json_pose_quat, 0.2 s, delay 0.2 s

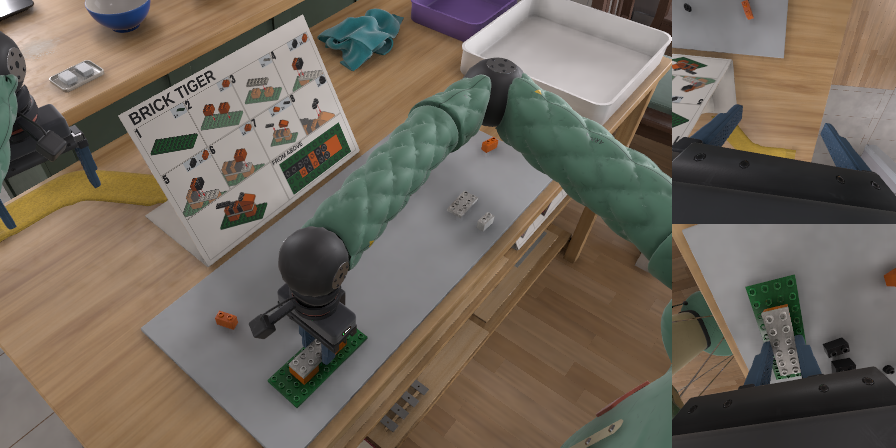R 505 160 46, 1 1 -100, 99 13 1, 31. L 820 367 266, 0 0 -100, 0 100 0, 110. Camera 126 427 829, 52 -42 -74, -64 -76 -2
{"right": {"position": [0.505, 0.160, 0.046], "rotation": [0.000, 0.659, 0.752, 0.005], "gripper": 0.031}, "left": {"position": [0.820, 0.367, 0.266], "rotation": [0.001, 0.000, -1.000, 0.000], "gripper": 0.110}}

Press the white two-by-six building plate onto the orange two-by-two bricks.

{"right": {"position": [0.504, 0.160, 0.029], "rotation": [0.000, 0.658, 0.753, 0.000], "gripper": 0.018}}
